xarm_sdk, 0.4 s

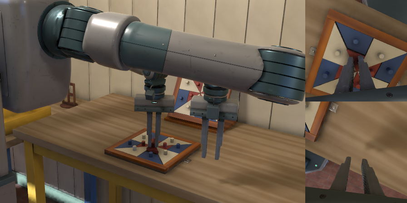R 393 -407 921, 0 0 -100, 40 -91 0, 26. L 434 -162 868, 0 0 -100, -60 80 0, 12. Base. Camera -541 -922 1423, 75 59 -31, 63 -78 3
right.set_servo_cartesian([393.2, -406.7, 921.2, 179.9, 0.0, 23.9])
right.set_gripper_position(176)
left.set_servo_cartesian([434.0, -162.3, 868.1, 179.9, -0.1, -143.4])
left.set_gripper_position(76)
base.move(0.0, 0.0, 0.0)

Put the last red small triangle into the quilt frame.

right.set_servo_cartesian([393.1, -405.7, 921.0, 179.9, 0.1, 23.9])
left.set_servo_cartesian([434.1, -160.6, 868.1, 179.8, -0.1, -143.4])
left.set_gripper_position(3)
base.move(0.0, 0.1, 0.0)
